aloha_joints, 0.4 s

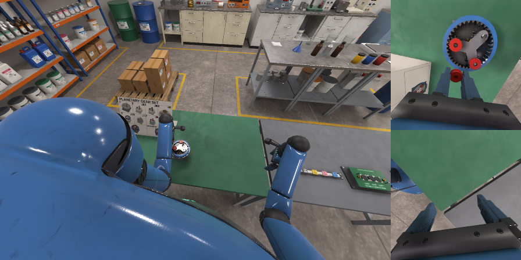R joints -4 21 94 3 -112 97, 561 -170 210, 6 6 -100, 100 -2 6, 94. L joints 33 6 101 0 -107 84, 407 426 131, 0 0 -100, -90 -45 0, 27. Torso joints 811. Base. Camera 92 38 907, 50 31 -81, 53 -85 0
[0.571, 0.101, 1.762, -0.001, -1.862, 1.461, 0.29, -0.070, 0.369, 1.643, 0.057, -1.947, 1.686, 1.00, 0.811, 0.000, 0.000, 0.000]

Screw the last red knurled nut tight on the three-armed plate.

[0.468, 0.046, 1.867, 0.003, -1.912, 2.090, 0.23, -0.070, 0.369, 1.643, 0.058, -1.947, 1.686, 1.00, 0.811, 0.000, 0.000, 0.000]
